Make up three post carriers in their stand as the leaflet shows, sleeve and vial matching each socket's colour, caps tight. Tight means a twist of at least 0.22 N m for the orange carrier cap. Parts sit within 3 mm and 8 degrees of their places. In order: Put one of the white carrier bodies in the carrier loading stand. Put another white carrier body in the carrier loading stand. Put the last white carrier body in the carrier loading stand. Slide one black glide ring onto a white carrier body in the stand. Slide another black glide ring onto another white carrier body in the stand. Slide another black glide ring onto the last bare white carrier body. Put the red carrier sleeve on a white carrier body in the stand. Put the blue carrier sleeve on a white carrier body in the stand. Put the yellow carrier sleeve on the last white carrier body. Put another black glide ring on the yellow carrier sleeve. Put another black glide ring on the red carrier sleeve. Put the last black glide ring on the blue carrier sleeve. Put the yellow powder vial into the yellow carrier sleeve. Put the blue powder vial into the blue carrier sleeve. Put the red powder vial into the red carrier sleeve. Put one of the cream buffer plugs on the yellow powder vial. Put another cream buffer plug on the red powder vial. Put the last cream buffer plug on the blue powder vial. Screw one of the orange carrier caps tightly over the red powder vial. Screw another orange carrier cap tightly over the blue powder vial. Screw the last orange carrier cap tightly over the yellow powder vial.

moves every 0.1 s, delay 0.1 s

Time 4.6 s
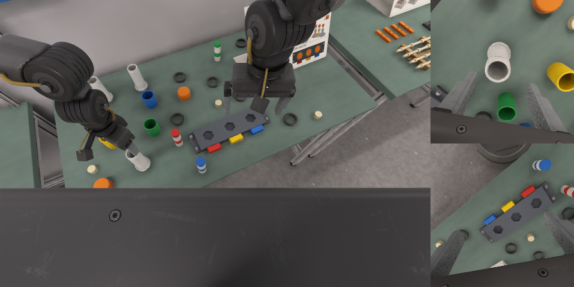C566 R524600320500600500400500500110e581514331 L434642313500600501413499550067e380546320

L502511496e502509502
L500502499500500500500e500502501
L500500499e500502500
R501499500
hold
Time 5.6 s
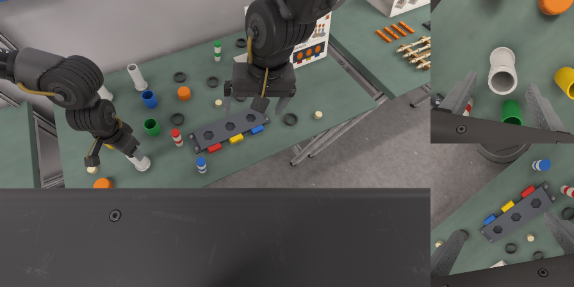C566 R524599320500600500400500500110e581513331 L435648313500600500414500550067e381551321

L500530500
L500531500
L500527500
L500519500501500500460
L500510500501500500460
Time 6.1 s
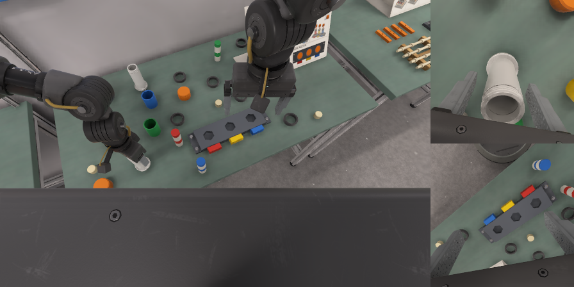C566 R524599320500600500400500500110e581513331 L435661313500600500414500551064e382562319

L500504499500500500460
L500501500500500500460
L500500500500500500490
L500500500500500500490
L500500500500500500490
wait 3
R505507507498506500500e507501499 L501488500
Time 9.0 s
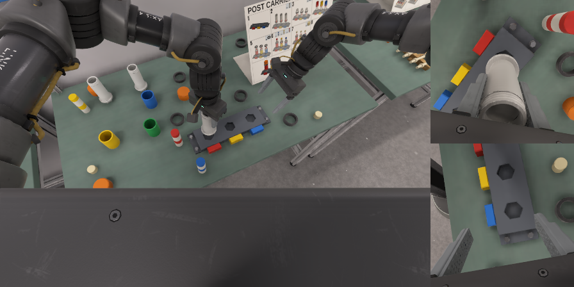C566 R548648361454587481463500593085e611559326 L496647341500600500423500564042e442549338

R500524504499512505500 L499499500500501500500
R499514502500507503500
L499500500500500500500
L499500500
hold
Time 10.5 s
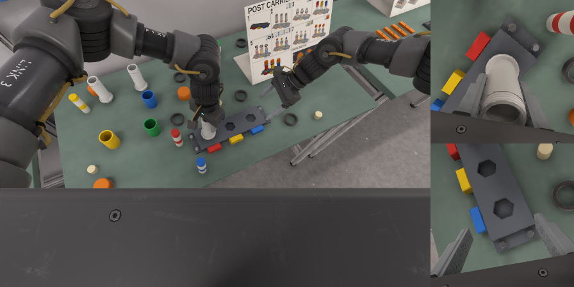C566 R548656363446583487476500597085e613566323 L495656341500600500424500565042e443557338

L500505499500512500500
L500505499500516500500
L500505499500516500500
L500504499500513500500
L500504500500509500500
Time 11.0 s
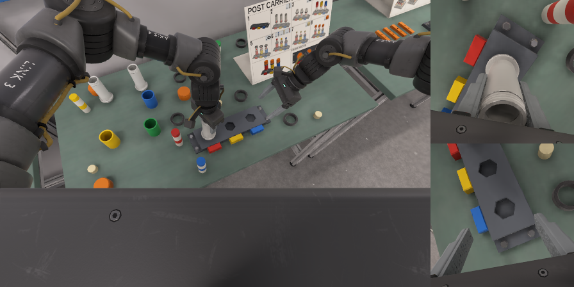C565 R549656363446583487476500597085e613566324 L496657342500600500438500578042e444556338

L500504500499507500500
L500503500499506500500
L500503499500506499500
L500503499500507499500
L500504499500510500500
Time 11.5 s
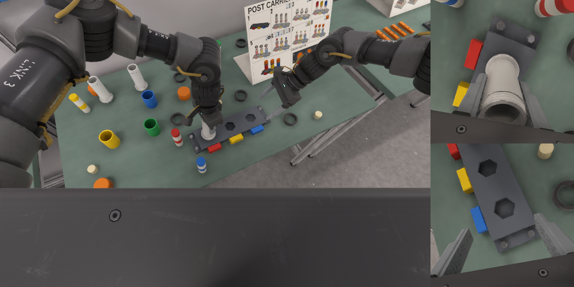C565 R549656363446583487476500597085e613566324 L495657341500600500447500585042e444555338

L500503499500514500500
L500503499500516500500
L500503500499516500500
L500503500499516500500
L500503499500516500500
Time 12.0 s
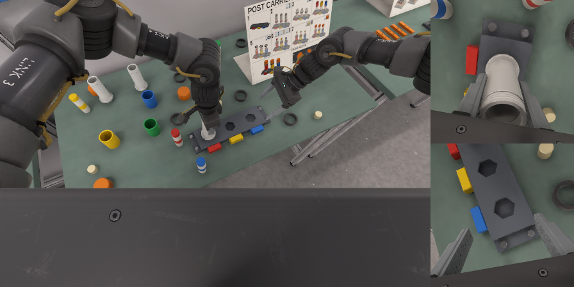C565 R549656363446583487476500597085e613566324 L496657341500600500468500595042e445554338

L500503499500516500500
L500503500500516500500
L500503500499516500500
L500503499500516500500
L500502499500517500500
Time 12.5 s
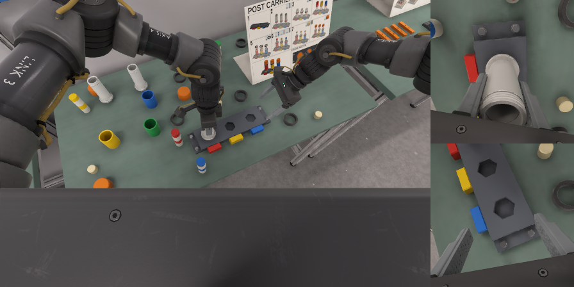C566 R549656363446583487476500597085e613566324 L495657341500600500495500600042e446553338

L501501499500516500500
L500501500500516500500
L500499499500500500500
hold
hold
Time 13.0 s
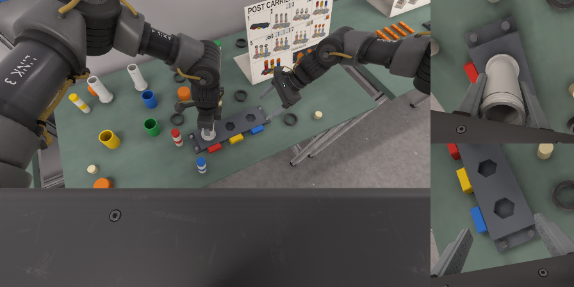C566 R549656363446583487476500597085e613566324 L496658341500600500509500600042e446553338

hold
hold
L500500500
L500503500500499500500
L500506500500497500512
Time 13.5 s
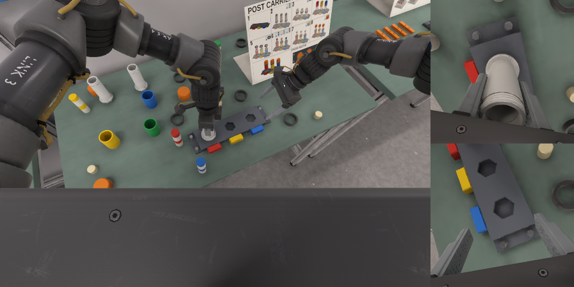C566 R549656362446583487476500597085e613566323 L496658341500600500508500600042e446553338

L500505500
L500502500
hold
hold
hold
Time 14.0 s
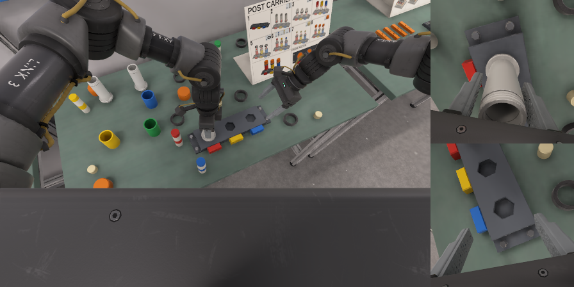C566 R549656362446583487476500597085e613566323 L496660341500600500506500600054e446554338

hold
hold
L500488500
L500474499
L500459500e494468502
L497455499e492463501
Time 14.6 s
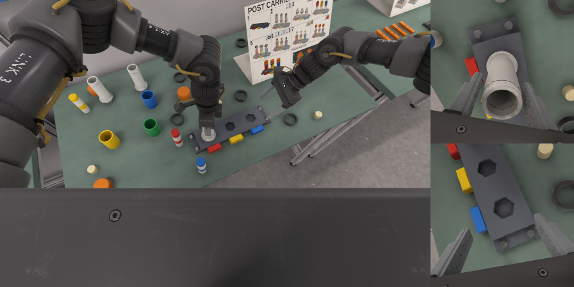C566 R549656362446583487476500597085e613566323 L496651341500600500506500600054e445548338

L485465499
L469482497500501500513
L453497496
L444503496
L439506495499501500500e445499494
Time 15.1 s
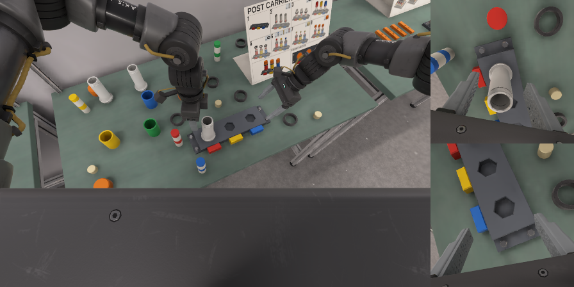C566 R549657362446583487476500597085e613566323 L479642340500600501506499600067e428540338

L440507495e448497491
L441506495500501500500e446499487
L441506494500501500500e446501484
L440506494e444505480
L440506495500501500500e444509476
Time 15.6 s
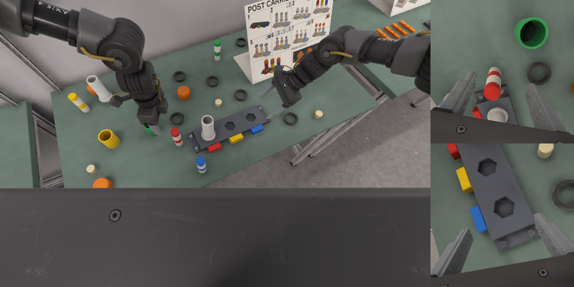C566 R549656363446583487476500597085e613565323 L450645337500600500508500600067e400539331

L443507495500501500500e446512473
L450505496e456509474
L460504496500501501500e464508477
L472503497e474511482
L485501499
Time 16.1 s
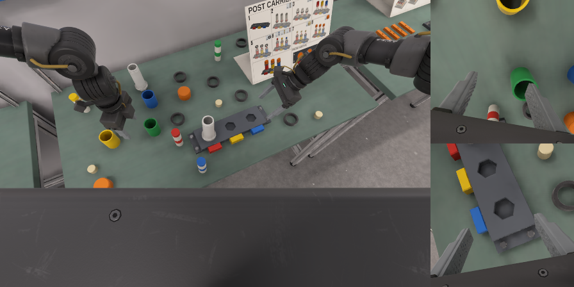C566 R549657363446583487476500597085e613566323 L427648336500600500510500600067e379545319

hold
L499500501500500500500
L500500500
hold
B504500496
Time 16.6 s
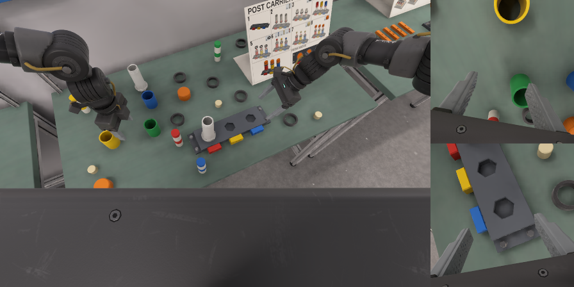C566 R549657362446583487476500597085e613566323 L425648335500600500510500599067e377546318

B515500486
B530499471
R502503504 L502502505 B543498458
B551498452
L503502506 B551498453
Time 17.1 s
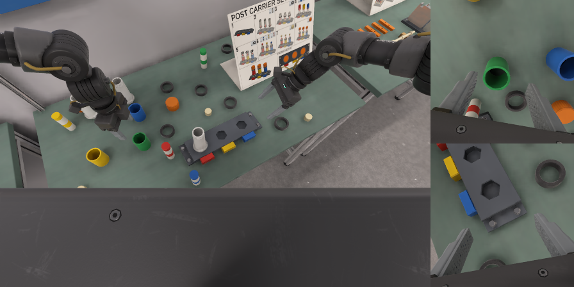C566 R549657362447584487476500597085e613566323 L426648336500600500510500599067e378546318

R501500500 B546498458
B533499469
B517500484
R497496494 L498497492
hold
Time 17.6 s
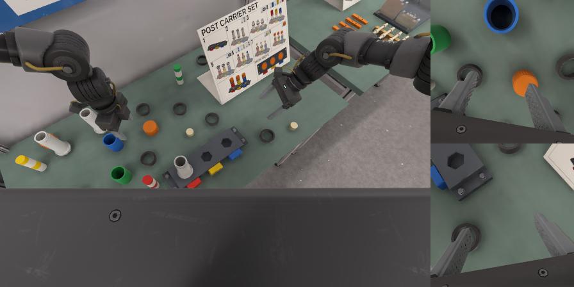C566 R549657361446583486476500597085e613566321 L425649334500600499510501599067e377546316

hold
hold
L501502505
hold
hold
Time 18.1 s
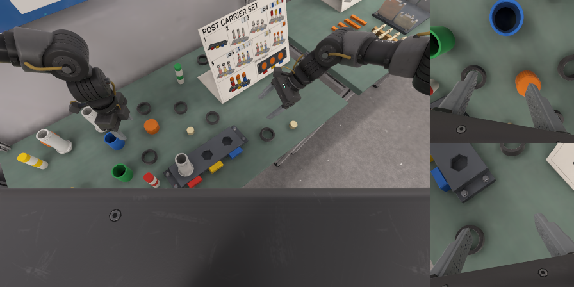C566 R548657362446583487476500597085e612566322 L425649335500600500510500599067e377546317

hold
hold
hold
L489498501
L477496500
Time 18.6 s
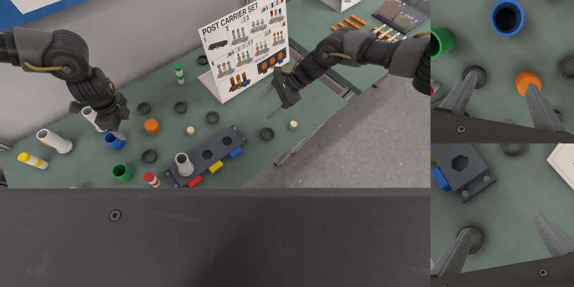C566 R549657362446583487476500597085e613566323 L424648336500600500510500599067e376546317

L463493497500501500500
L453491494
L447489494500501500500
L446489495
L445489496500501500500
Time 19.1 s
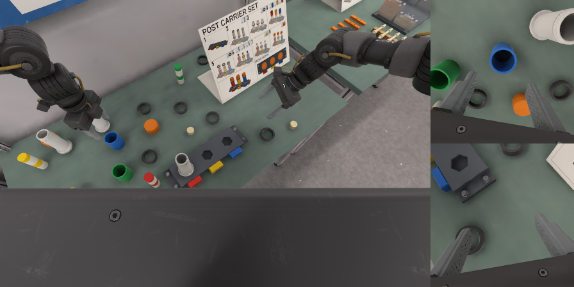C565 R549657363446583487476500597085e613566324 L402643334500600500511500599067e361543302

L446489496
L445489495500501500500
L445490495
L444491495500501501500
L445495496
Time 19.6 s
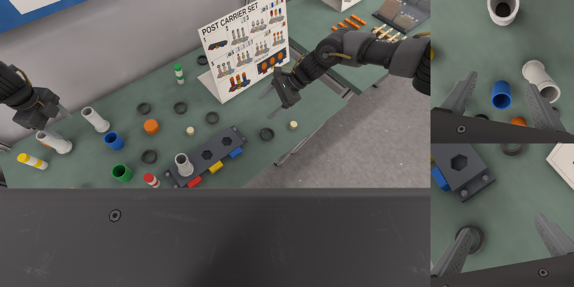C565 R549657363446583487476500597085e613566324 L374638332500600500513500599067e350542283

L450502496500501501500
L457509497
L471515498
L484518499
L494513499
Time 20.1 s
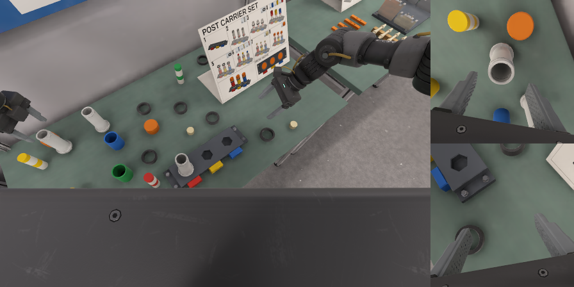C566 R549657363446583487476500597085e613566324 L356643330500600500514500599067e348545278

hold
hold
L501499500
hold
hold
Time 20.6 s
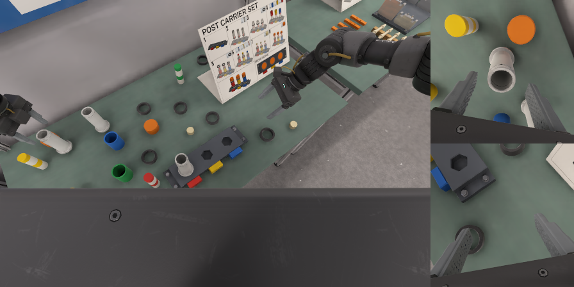C566 R549657363446583487476500597085e613566324 L355644330500600500514500599067e348545278

L501505500
L501510499500501499500
L500518499
L500525499500500500500
L500530500
L500531500
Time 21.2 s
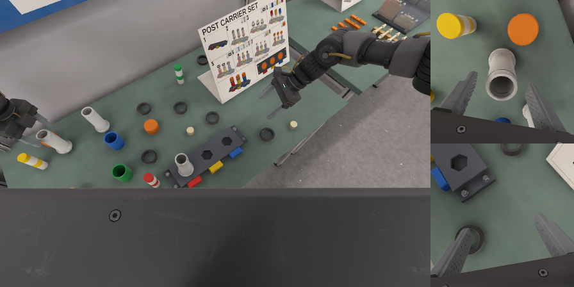C566 R549657363446583487476500597085e613566324 L356653330500600500515500599067e349549281

L500526500
L500519499500500500460
L500510499500500500460
L500504499500500500460
L501501500500500500460
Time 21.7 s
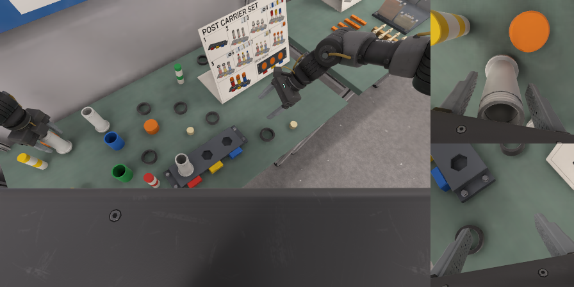C566 R549657362446583487476500597085e613566323 L355663330500600500514500599053e351553284

L501500500501500500460
L500500500500500500490
L500500500500500500490
L500500500500500500490
hold
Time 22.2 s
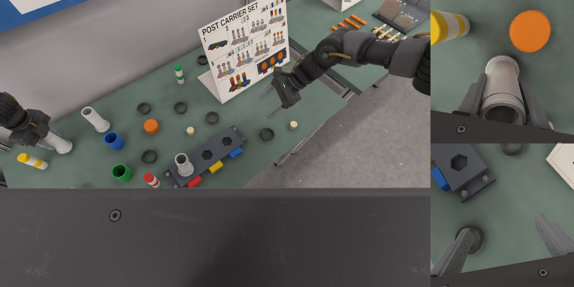C566 R549657362446583487476500597085e613566323 L356663330500600500514500599042e350553284

hold
hold
L502488500500502500500
L507475500500504500500
L520466499500506500500
L534465497500509500500
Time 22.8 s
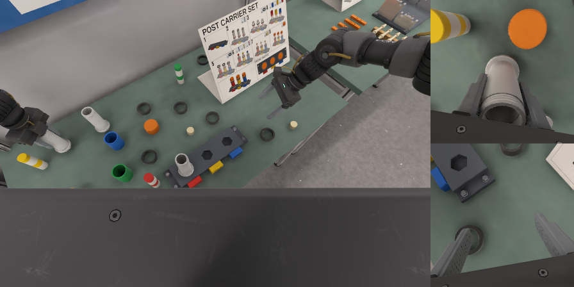C566 R549657362446583487476500597085e613566323 L357657330500600500518500598042e349550281

L547469496500510500500
L553476496500511500500
L557481497499511500500
L557484497499511500500
L558484497499511499500e514491528
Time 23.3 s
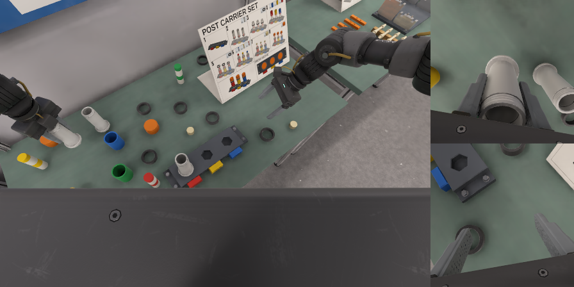C566 R549657363446583487476500597085e613566324 L381644328500600500535500594042e351546286

L559485496500512499500e518490532
L559485496500512499500
L559485496500511500500
L558484496499511500500
L558485496499511500500
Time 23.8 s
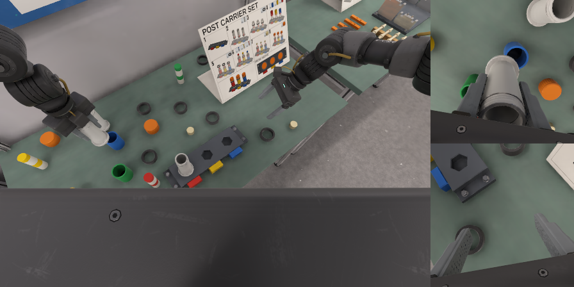C566 R549657363446583487476500597085e613566324 L410636326500600501552500585042e363542304

L558485496500511500500e542488543
L558485496500511500500e547486542
L558484496500511499500e550480538
L558485496499511499500e556476535
L557487496500511500500e559479532
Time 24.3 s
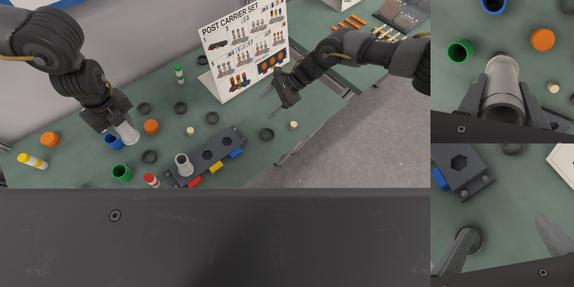C566 R549657362446583487476500597085e613566323 L439629324500600500568500573042e387533324

L558489495500511500500e562486528
L559491496500511500500e561492524
L559495496500511499500e562496519
L559501496500511499500
L558507496500512500500
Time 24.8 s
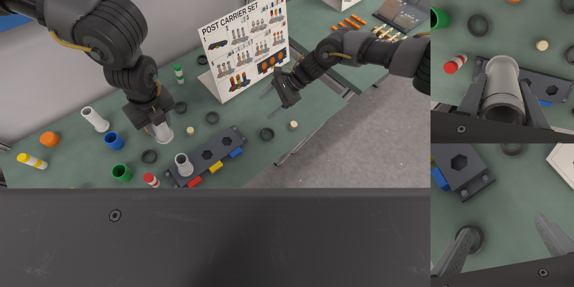C566 R549657362446583487476500597085e613566323 L468625322500600500581500559042e418529335

L555518496500512500500
L549527496500511500500
L536537497500510499500
L523540499500509499500e528531501
L511536500500507499500
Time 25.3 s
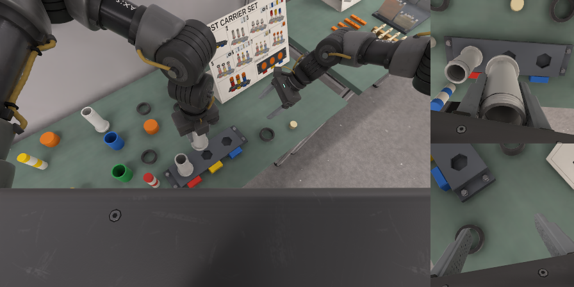C566 R548657362446583487476500597085e612566323 L491637320499600499590501543042e441542338

L504528500501505499500
L500516499501503499500
hold
hold
L500499500
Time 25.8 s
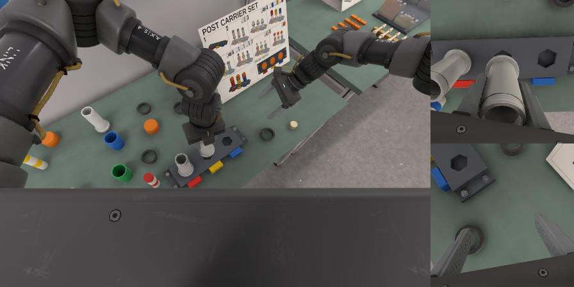C566 R549657362446583487476500597085e613566323 L494647320500600500593500537042e444548338

hold
L500505501
L499515502
L499521502
L500521501
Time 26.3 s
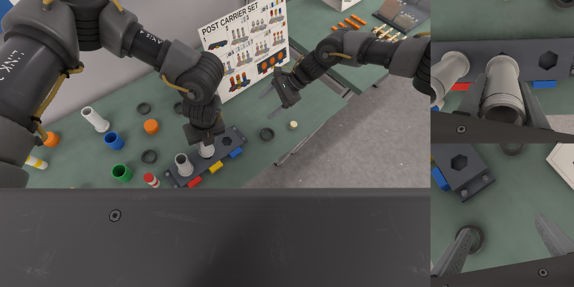C566 R549657362446583487476500597085e613566323 L494652321500600500593500537042e444552338

L500517500
L500512499
L500508499500503500500
L500506500500509500500
L500504501500514500500
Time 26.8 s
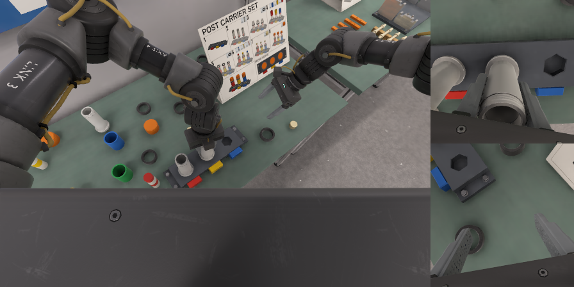C565 R549657363446583487476500597085e613566324 L494657321500600500595500532042e445556338

L500505501500516500500
L499504501500515500500
L499504501500511500500
L499503501500508500500
L499503500501506500500
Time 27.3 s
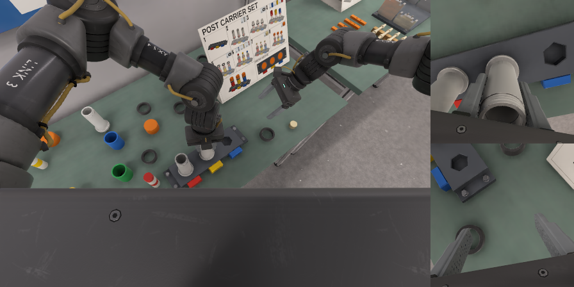C565 R548657363446583487476500597085e613566324 L494657321500600499599500512042e445555338

L499503500501506500500
L499503501500505500500
L499503501500508500500
L500503501500512500500
L500503501500515500500
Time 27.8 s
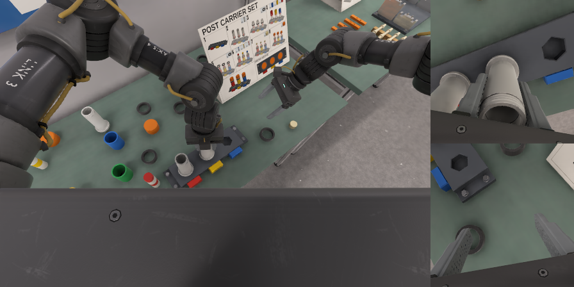C565 R549657363446583487476500597085e613566324 L494657321500600500600500499042e445555338

L500503501500516500500
L499503501501516500500
L499503501501516500500
L499502501500516500500
L500502501500516500500
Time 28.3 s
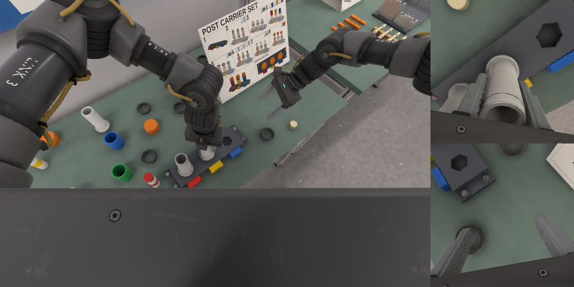C565 R548657363446583487476500597085e613566324 L494657321500600500596500472042e446554338

L500502501500516500500
L499502501501516500500
L500502501501516500500
L500501500501516500500
L500501501500516500500
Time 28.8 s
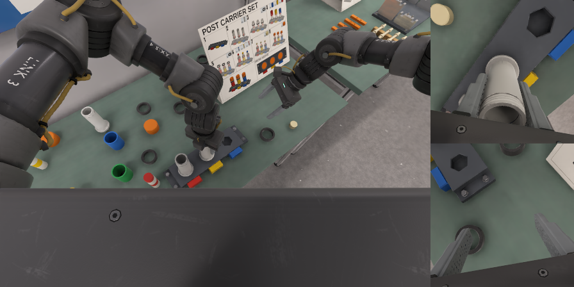C566 R549656363446583487476500597085e613566324 L494658321500600500585500448042e447553338

L500500500500499500500
L500500500500493500500
hold
hold
hold
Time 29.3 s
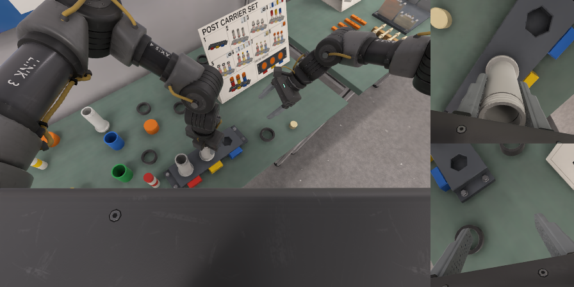C566 R549657362446583487476500597085e613566323 L494658321500600500586500449041e447553337

L500502500500499500500
L500505500500497500513
L499506500
hold
hold
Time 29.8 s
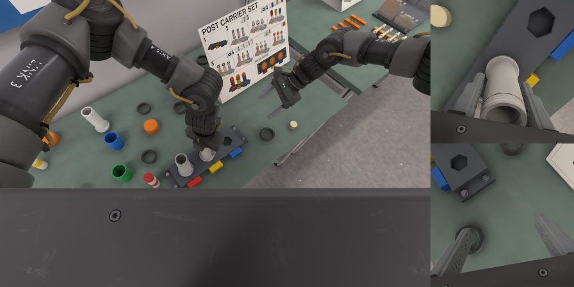C566 R549657362446583487476500597085e613566323 L494660321500600500587500451054e447555337

hold
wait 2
L500488500
L500474500
L500459500
L498452499e496458500
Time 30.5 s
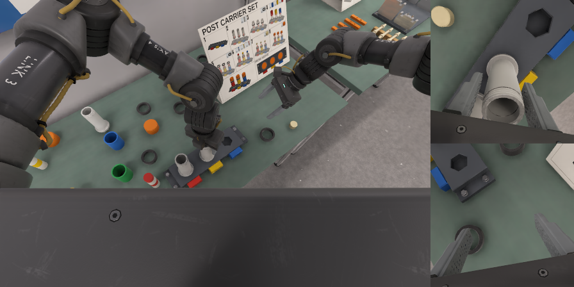C566 R549657362446583487476500597085e613566323 L494654321500600500587499451054e446548338

L488452503
L476461507
L461474512
L449485515500500500513
L442493517
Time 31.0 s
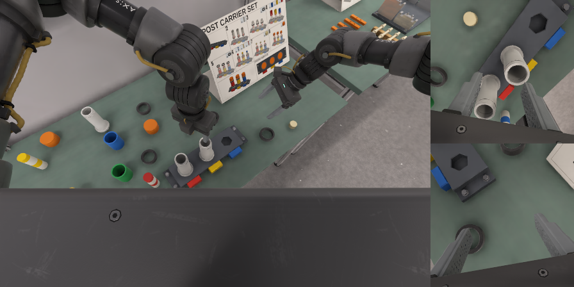C566 R548657363446583487476500597085e612566324 L483634324500600500587500451054e429532337

L441497517
L443500516e443496486
L443501516e445496483
L444500517500499501500e448497481
L443500517e449498478
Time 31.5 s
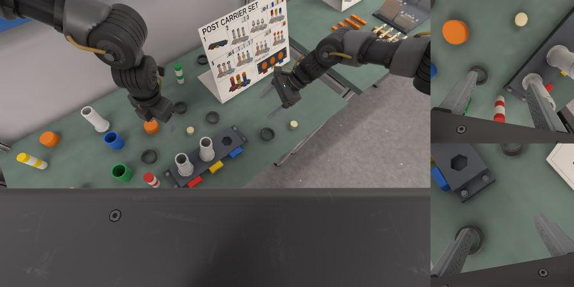C566 R549656362446583487476500597085e613566323 L455633333501600500587499451067e401530330

L442501517
L443501517500500500500e449509472
L442500518
L443501516
L443501517
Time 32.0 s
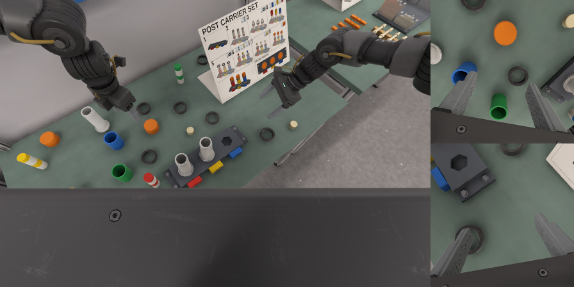C566 R549656362446583487476500597085e613566323 L426634342500600500587499451067e377533317

L444501517e469510474
L443502517
L444506516500499500500
L449512515
L458518513
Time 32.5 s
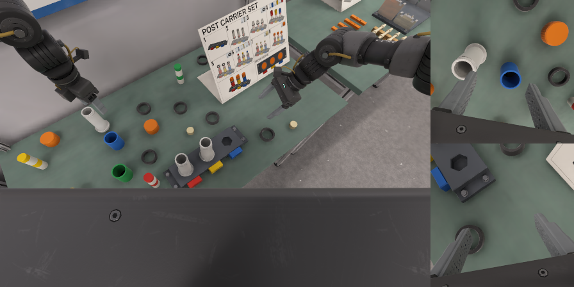C566 R549657363446583487476500597085e613566324 L398636350501600500588499452067e366538306

L472522509501500501500
L485521504
L495513502
L499505500
hold
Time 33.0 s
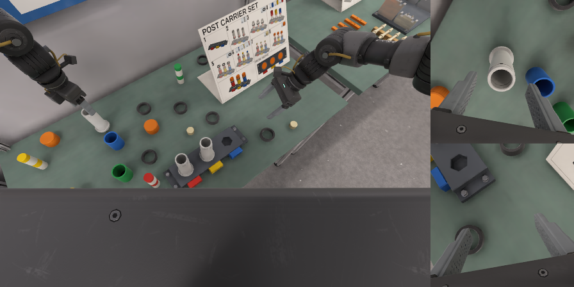C566 R549657362446583487476500597085e613566323 L388644353500600500588500452067e365542306

hold
hold
L499504500
L499510500
L499519500
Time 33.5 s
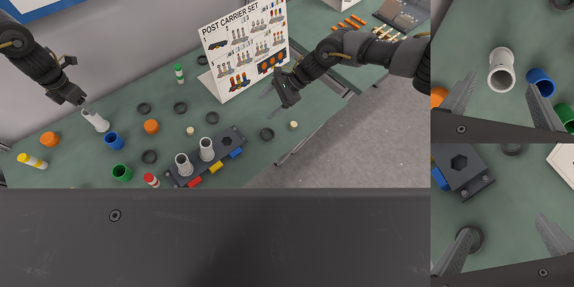C566 R549657362446583487476500597085e613566323 L387645353500600500588500452067e365543306

L500525500
L500530500
L501531500
L500526500500500501500
L500519500500500501460
